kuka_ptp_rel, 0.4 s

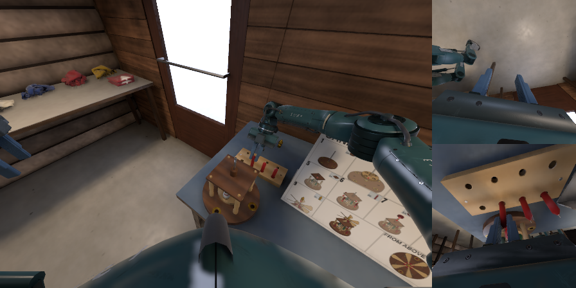R joints 83 24 -104 52 -60 85 60, 525 -166 77, -36 27 -89, -60 -80 0, 13. L joints 97 93 -77 110 97 -108 -45, 327 469 285, 0 -1 -100, 89 45 0, 51. Torso joints 397. Base. Head 0 43. Camera 112 0 549, 73 0 -69, 0 -100 0

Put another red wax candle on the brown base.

R: PTP_REL {A1 5.58, A2 4.34, A3 1.36, A4 7.81, A5 1.33, A6 1.74, A7 8.14}
R: GRIP(8.6)
